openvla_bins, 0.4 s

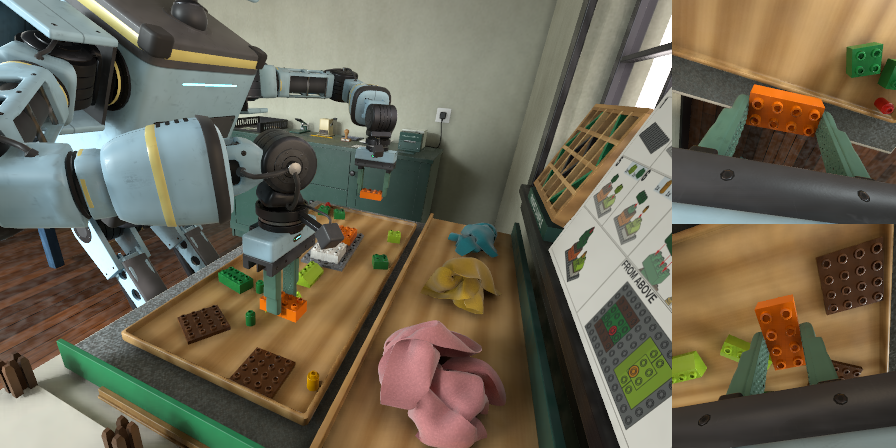R -81 111 497, -7 92 39, -43 33 -84, 31. L 107 -98 984, -7 92 39, -95 -18 26, 63. Base. Camera 373, 7 -92 -39

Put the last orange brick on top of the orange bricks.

142 108 174 128 124 126 0 128 128 128 128 128 128 122 128 128 128
